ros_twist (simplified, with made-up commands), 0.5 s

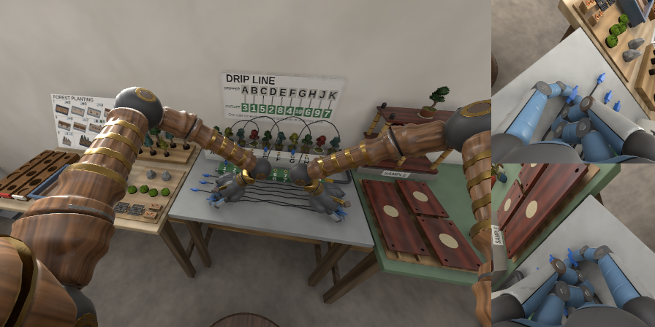R 605 -306 19, 1 -71 -70, -3 70 -71, 0, tips 0 33 124, 12 0 174, 0 -27 67, -17 1 177. L 591 238 18, -7 71 -70, -5 70 71, 0, tips 0 -33 125, 15 0 176, 0 27 67, -14 -2 176. Base. Camera 120 13 700, 72 12 -68, 16 -99 0

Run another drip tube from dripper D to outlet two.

right_twist: {linear: {x: 0.023, y: 0.013, z: 0.158}, angular: {x: 0.19, y: 0.01, z: -0.05}}
right_gripper: {position: 0.000}
right_thumb: {thumb_x: 0.000, thumb_y: 0.000, thumb_z: 0.000}
right_index: {index_x: 0.000, index_y: 0.000, index_z: 0.000}
right_middle: {middle_x: 0.000, middle_y: 0.000, middle_z: 0.000}
right_ring: {ring_x: 0.000, ring_y: 0.000, ring_z: 0.000}
left_twist: {linear: {x: 0.017, y: -0.013, z: 0.140}, angular: {x: -0.15, y: -0.02, z: 0.10}}
left_gripper: {position: 0.000}
left_thumb: {thumb_x: 0.000, thumb_y: 0.000, thumb_z: 0.000}
left_index: {index_x: 0.000, index_y: 0.000, index_z: 0.000}
left_middle: {middle_x: 0.000, middle_y: 0.000, middle_z: 0.000}
left_ring: {ring_x: 0.000, ring_y: 0.000, ring_z: 0.000}
cmd_vel: {linear: {x: 0.000, y: 0.000}, angular: {z: 0.000}}
